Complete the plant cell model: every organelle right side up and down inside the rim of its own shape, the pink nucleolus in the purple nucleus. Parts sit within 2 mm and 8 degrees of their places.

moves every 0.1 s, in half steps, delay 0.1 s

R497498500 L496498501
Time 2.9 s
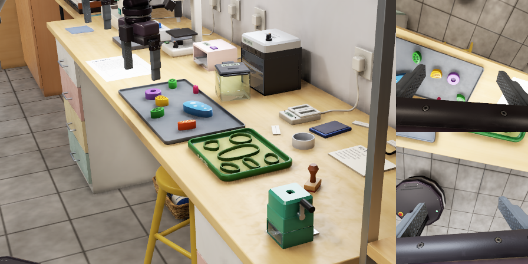C523 R460616616500600500562500422110e399542572 L416610723500600500438500578110e341540734

B501498499
B503493498
L499500499 B506487497
B509481495
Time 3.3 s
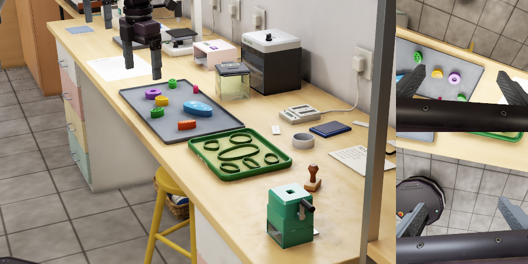C523 R463615613500600500562500421110e402542570 L420610720500600500438500579110e345540732

B511474492
B514468490
B516463489
B518458488
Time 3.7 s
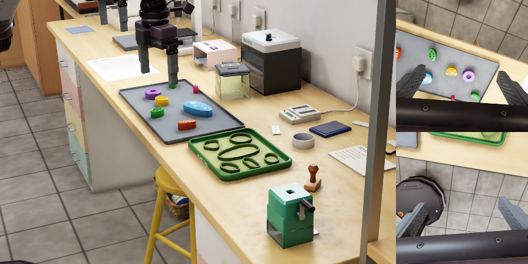C523 R474616602500600500560500420110e413542561 L434610711500600500440500580110e360540724

B520454487
B522450486
B523448485
B524445484
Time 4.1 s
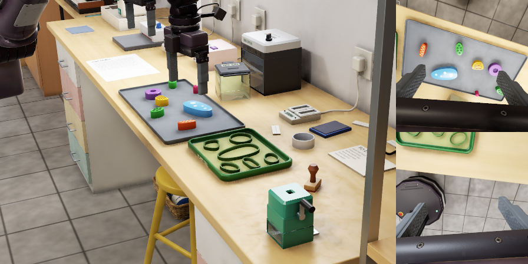C523 R496616581500600500556500417110e430542545 L461610691500600500444500583110e385540710

B524444484
L494498500 B525443484
B525443483
B524443483
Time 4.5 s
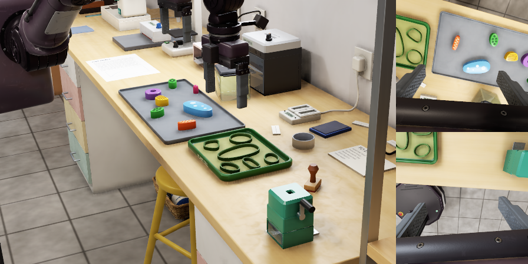C523 R514616561500600500552500414110e448542526 L484610673500600500448500586110e412540693

B524445484
B523447485
B522450486
B520454487
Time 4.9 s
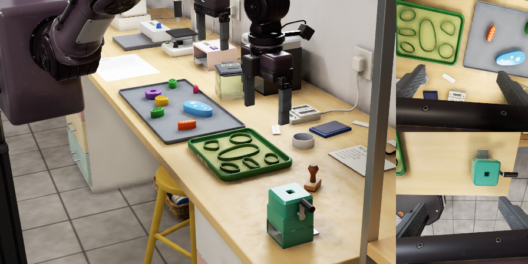C523 R532616539500600500548500412110e465542507 L508610652500600500452500588110e436540676

B518459488
B516463489
B514468491
B512474493
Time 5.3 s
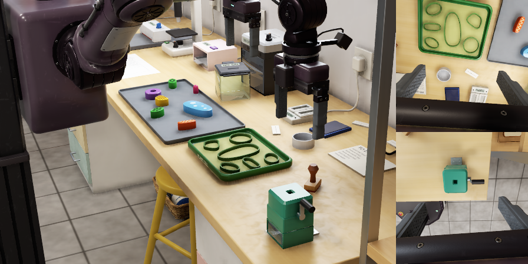C523 R545616523500600500545500411110e476542493 L524610637500600500455500589110e453540664

B509480494
B506487496
B503493498
hold
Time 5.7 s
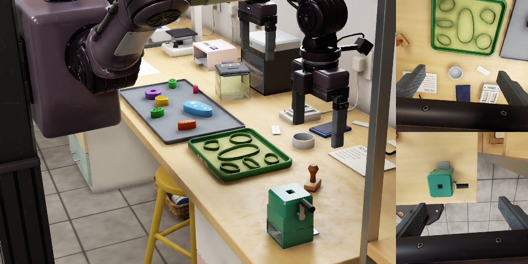C523 R549616517500600500543500410110e480542488 L530610631500600500456500590110e460540659

hold
hold
hold
hold
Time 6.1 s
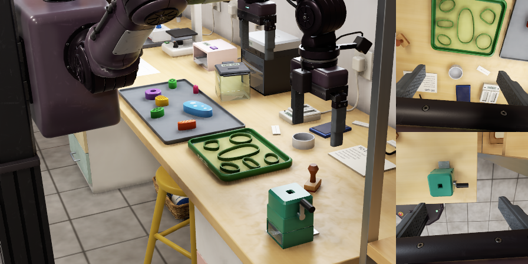C523 R549615517500600500544500410110e480542488 L530610631500600500456500590110e460540658

L496502501500504500500
L490504504500508500500e494494500
L486508505500514500500e490490504
L483514508499520499500e495500515
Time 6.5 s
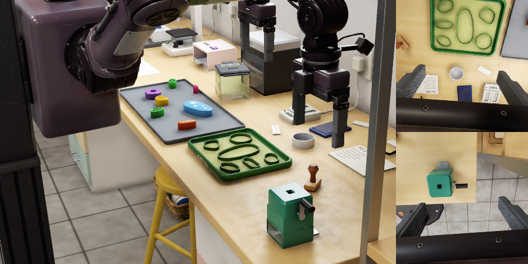C523 R549616517500600500543500410110e480542488 L529612631500600500464500593110e458539659

L481520509499526499500e497506524
L480524510500532500500
L478524512500534500500
L475524512500534500500
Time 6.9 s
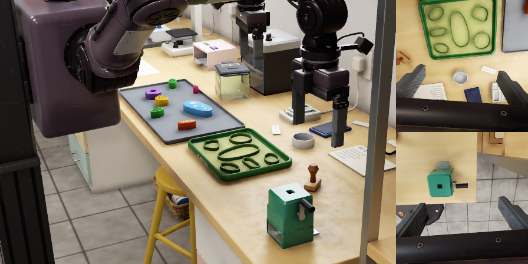C523 R549616517500600500543500410110e481542488 L525617633500600500485500599110e456539666

L477522510500534500500
L477524510500534500500
L475524512500534500500
L475522512500534500500
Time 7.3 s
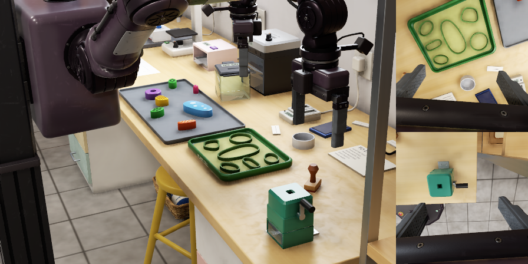C523 R549616517500600500543500410110e480542488 L520623636500600500515500599110e454540671

L478522512500534500500
L478522512500534500500
L477524510500534500500e491498511
L477524510500534500500e491496511
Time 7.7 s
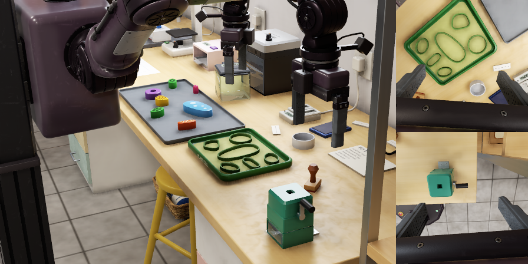C523 R549616517500600500543500410110e480542488 L516628638500600500540500591110e452540675

L478522512500534500500e494500511
L478522512500534500500e492502512
L478524512500534500500e494502511
L477524510500534500500e494502511
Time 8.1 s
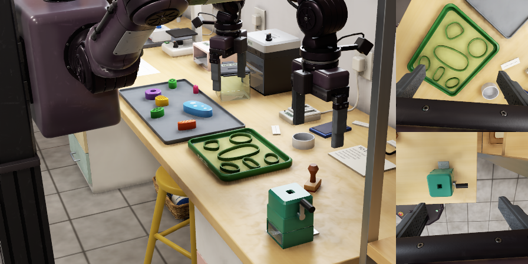C523 R549616517500600500543500410110e481542488 L512633640500600500561500580110e450540678

L478520509500528500500e495502510
L484514506500522500500e497502506
L488508505500514500500
L493506504500508500500
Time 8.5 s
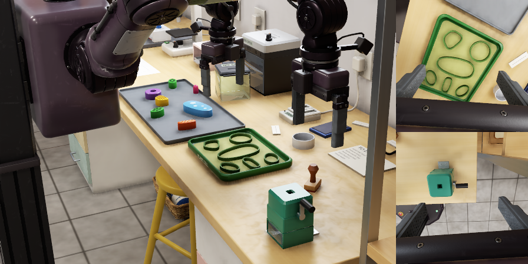C523 R549616517500600500543500410110e481542488 L509637642500600500574500568110e448540680

hold
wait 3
L496498501
L494498503
hold
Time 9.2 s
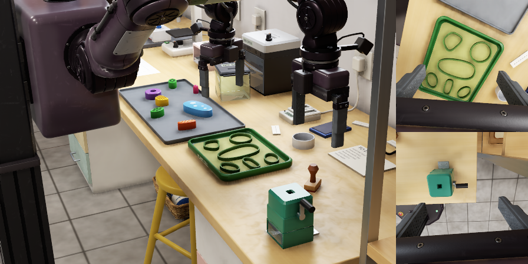C523 R549616517500600500543500410110e481542488 L508637642500600500575500567110e448540680

L496498501
hold
L497498500
L497498503499500499470
L495500510
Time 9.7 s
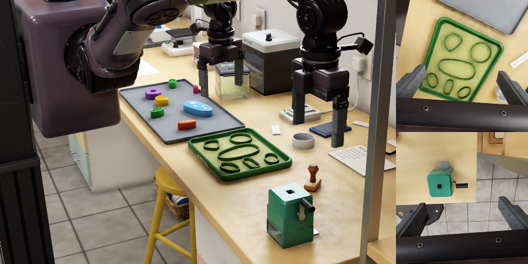C523 R549616517500600500543500410110e481542488 L508637642500600500575500567110e448540681

L491504519
L486512535
L480516553
L477522570e476506530
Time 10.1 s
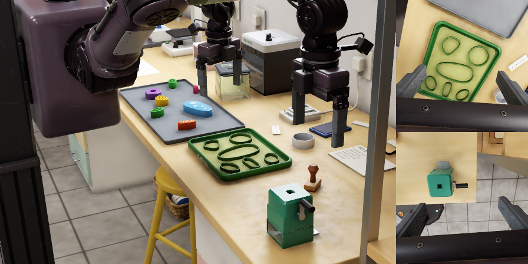C523 R549616517500600500543500410110e481542488 L506639648500600500575500567093e444541686

L475526582e473518541
L475528585e472544561
L472528588e469550561
L472526588500498500500e465544551
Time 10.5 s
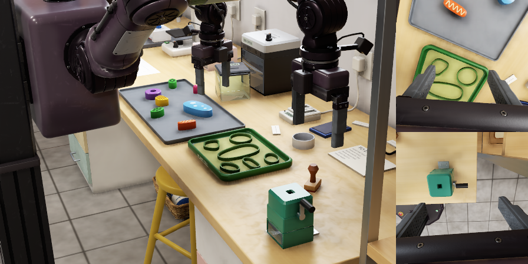C523 R549616517500600500543500410110e481542488 L500646668500600500575500567080e436548698

L472526585e464540544
L470526586
L470524586e464532532
L472524585e463536531
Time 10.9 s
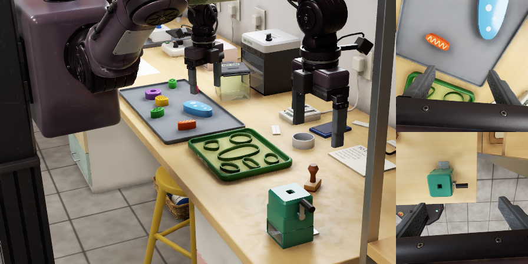C523 R549616517500600500543500410110e481542488 L494652687500600499574500567080e427556707

L472526582
L474522572
L480516556500498500500
L485512538
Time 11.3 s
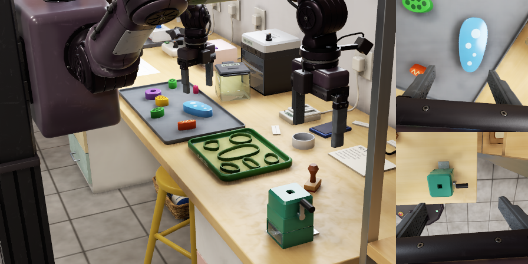C523 R549616517500600500543500410110e481542488 L489657703500600499574501568080e420561711

L492506521
R497498500 L495502510
hold
hold
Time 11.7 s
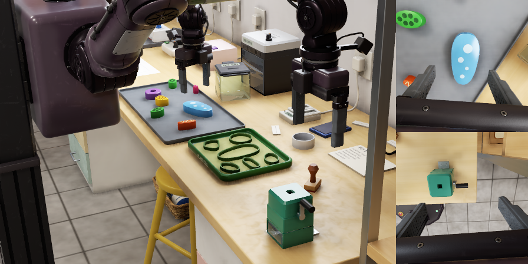C523 R549615517500600500543500410110e481542488 L488658706500600499573501568080e419562712

hold
hold
hold
L499498499
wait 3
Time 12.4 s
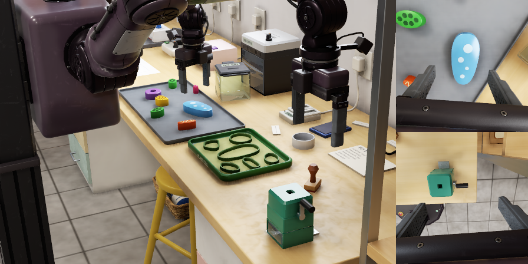C523 R549615517500600500543500410110e481542488 L488658706500600499573500568080e419562712

L497506500
L497514503
L497524506e508524506
L497534506e508536509
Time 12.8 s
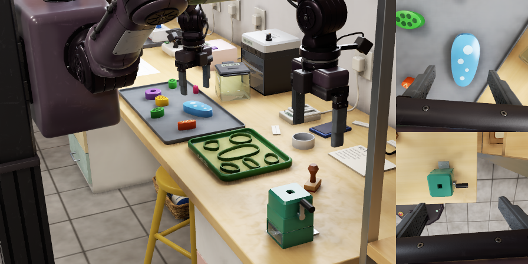C523 R549615517500600500543500410110e481542488 L488662707500600499574501568080e419564712

L495542507501498499500
L495544507
L497540506e511526503
L497534506e511530503
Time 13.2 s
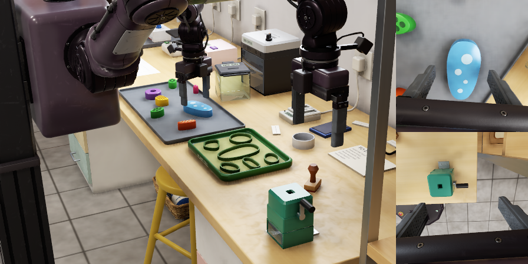C523 R549615517500600500543500410110e481542488 L488670708500600500573500568080e420570714

L498524504e506524503
L497514503
hold
L497500500501498501500
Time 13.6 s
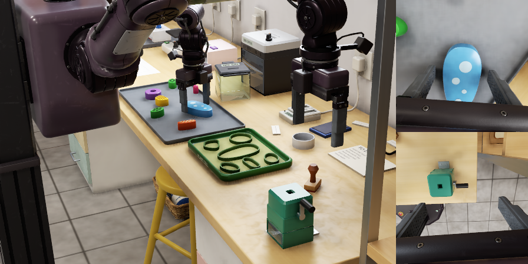C523 R549615517500600500543500410110e480542488 L488674709500600500573500569080e420574714

L499500499501498501464
L499500499500500500500
hold
hold
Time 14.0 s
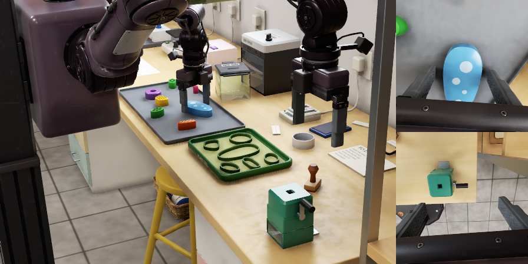C523 R549616517500600500543500410110e481542488 L488674708500600500572500569079e421574714

hold
hold
hold
hold
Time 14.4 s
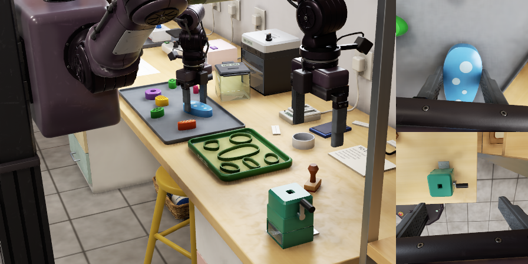C523 R549615517500600500543500410110e481542488 L488674708500600500572500569054e421574714

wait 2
L499488501
L497476500
L497460497500502500500
L500448492500504500500
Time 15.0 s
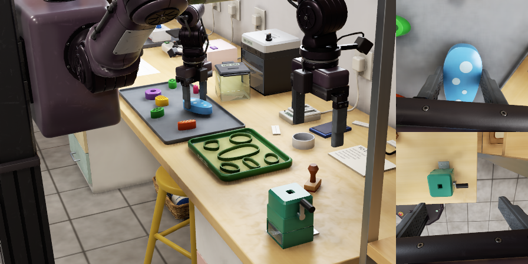C523 R549615517500600500543500410110e480542488 L488670708500600500573500568054e419572714

L508450474500516500500
L515464457500528500500
L520482447500534500500e532482487
L521492446500534500500e538484485
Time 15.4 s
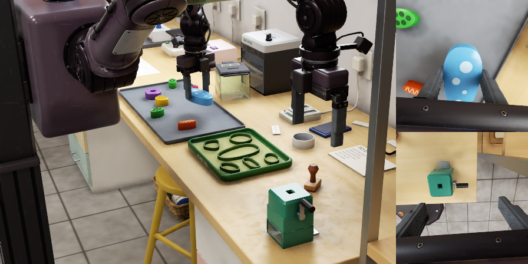C523 R549615517500600500543500410110e481542488 L492662699500600501586500551054e422568712

L520498447500534500500e538490485
L520500447499534499500e533494486
L520498447499534499500
L520498447500534500500
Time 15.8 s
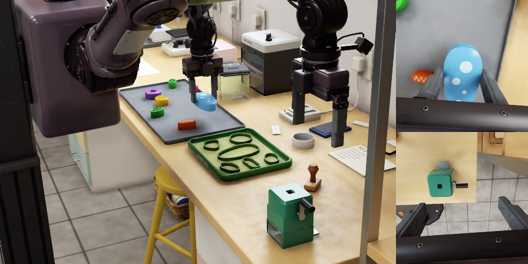C523 R549616517500600500543500410110e480542488 L496662688500600500595500530054e430566709

L520498447500534500500
L520498447500534500500
L517498447499534499500
L517498447499534499500
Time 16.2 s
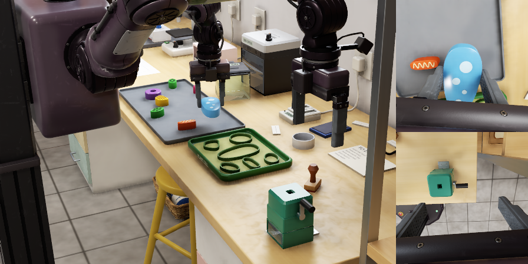C523 R549616517500600500543500410110e480542488 L501662675500600500600500500054e438565705

L518500448500534500500e543490469
L521500449500534500500
L520498447500534500500
L517498447500534500500
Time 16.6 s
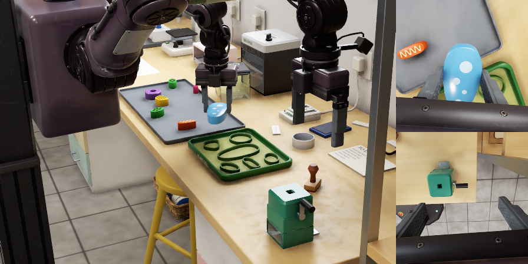C523 R549616517500600500543500410110e480542488 L506662663500600501596500474054e447563698

L518498448499534499500
L519498450499534499500
L519498450500534500500
L518498448500534500500
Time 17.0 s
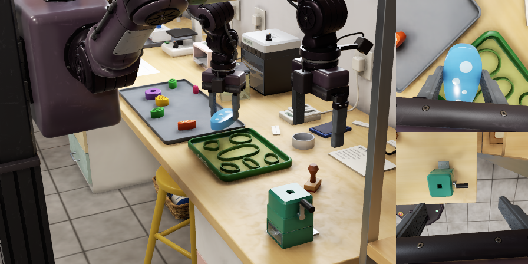C523 R549616517500600500543500410110e480542488 L511662651500600500586500449054e454562691

L518498446499534499500e533492456
L518498446499534499500
L518498448500534500500
L517500447500534500500
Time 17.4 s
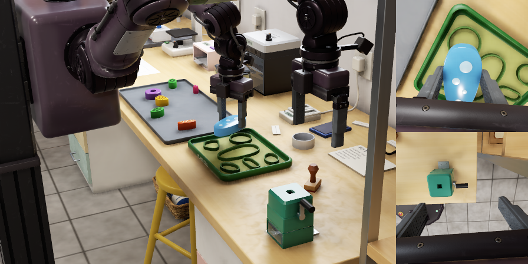C523 R549616517500600500543500410110e480542488 L516662639500600500570500428054e461561682

L520504447500534500500
L518510448500534500500
L512524465499524499500
L505536482499512499500
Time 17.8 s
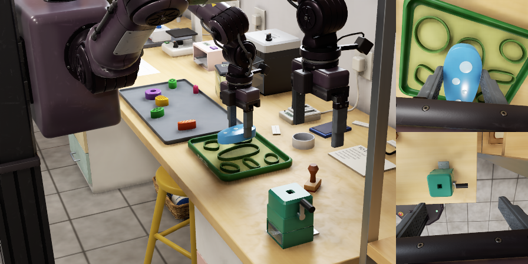C523 R549616517500600500543500410110e480542488 L520665630500600500554500416054e467563673

L500532494
L500520500
hold
L497500500501502499500
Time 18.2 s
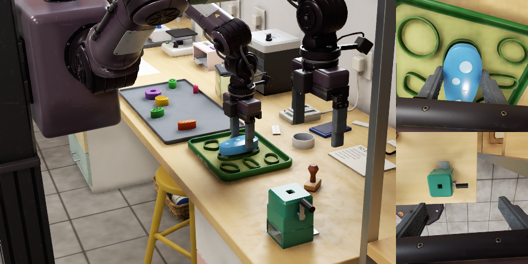C523 R549616517500600500544500410110e480542488 L520670629500600500552500415054e468566672

hold
L496498501500500500500
L497498503
L497500503
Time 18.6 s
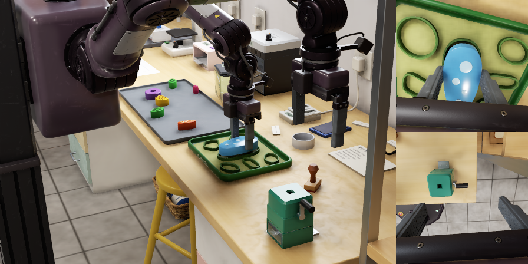C523 R549616517500600500543500410110e480542488 L520670629500600500551500414054e468566672

L497502503
L497502503
L497504503
L496506501
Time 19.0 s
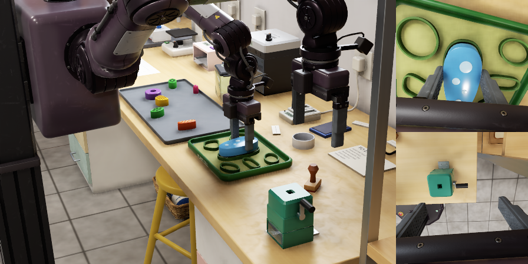C523 R549616517500600500543500410110e480542488 L520672629500600500552500414054e469566672

L496506501
L496506501
L496506501
L496504501
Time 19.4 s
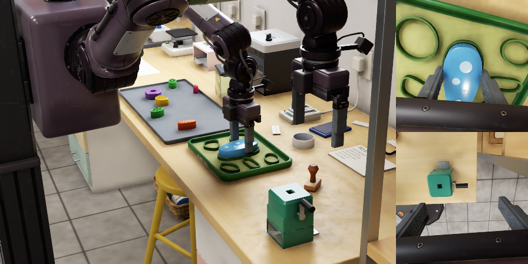C523 R549616517500600500543500410110e480542488 L520673629500600500552500414054e469567672

L496502501
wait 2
L497500503500500500515
L497500503500500500509
hold
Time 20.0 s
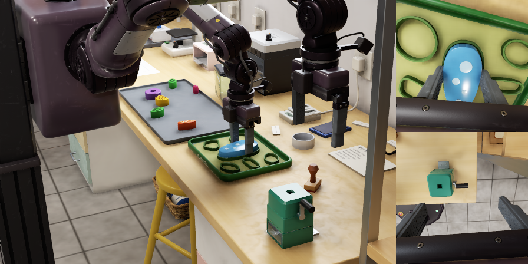C523 R549616517500600500543500410110e480542488 L520674629500600500552500414059e469568672

L497498500
hold
L499498499
hold
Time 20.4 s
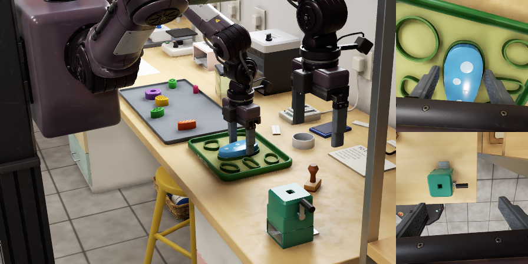C523 R549616517500600500544500410110e480542488 L520674629500600500552500414063e469568672

hold
hold
L499492501
L497484500
L496476501
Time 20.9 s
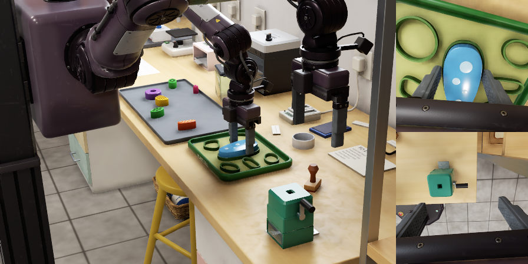C523 R549616517500600500543500410110e480542488 L520672629500600500552500414063e469567672

L496472501
L499476501
L499484501
L497492500
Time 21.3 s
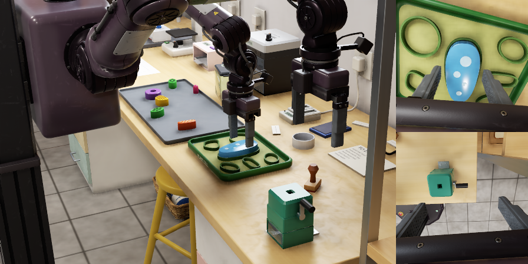C523 R549616517500600500543500410110e480542488 L520668629500600500552500414063e468564672

hold
hold
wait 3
L497498503
Le502496493
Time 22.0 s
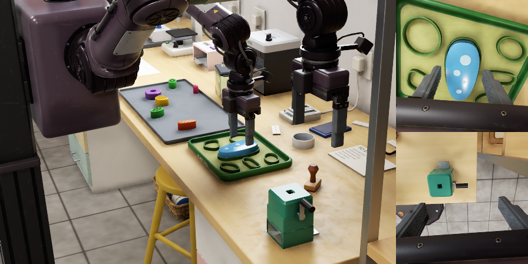C523 R549616517500600500543500410110e480542488 L520667629500600500552500414063e468564672

hold
hold
hold
L493496507500500500475
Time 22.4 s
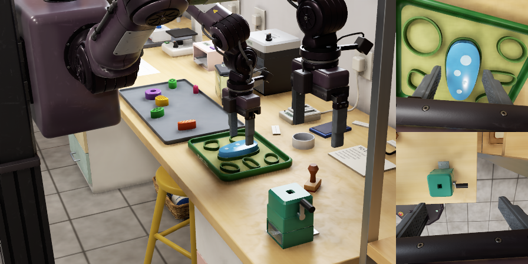C523 R549616517500600500543500410110e480542488 L519667629500600500552500414063e467563672

L488492514
L480488523500502500500
L473486533500504500500
L461488543500506500500
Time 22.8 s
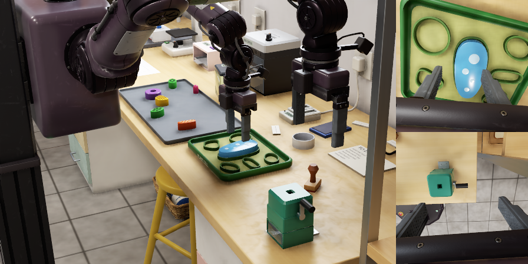C523 R549616517500600500543500410110e480542488 L516665634500600500551500414045e464561677

L454492553500508500500
L447496561499510501500
L446498565499510501500e454486550
L444500567500510500500e451486547
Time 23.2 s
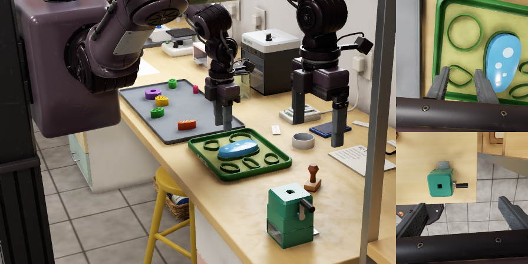C523 R549615517500600500543500410110e480542488 L505664647500600500544500410038e454558689

L444500567500512500500e448488544
L443500565500512500500e442504552
L442498567500510500500e436520558
L442498567500510500500e431522555
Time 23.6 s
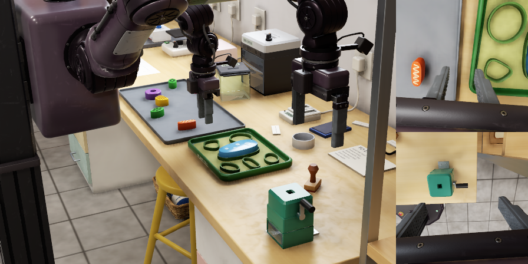C523 R549616517500600500543500410110e480542488 L493664662500600499536499407038e440558701

L443500565500510500500e433528548
L453514556501508501500e446530538
L464528544501508501500e463538528
L479538524e484534518
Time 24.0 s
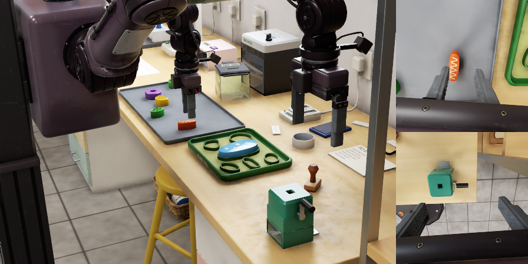C523 R549616517500600500543500410110e481542488 L482668675500600500529500404038e427565710

L491540508
L497530500
L499516499
L499508501
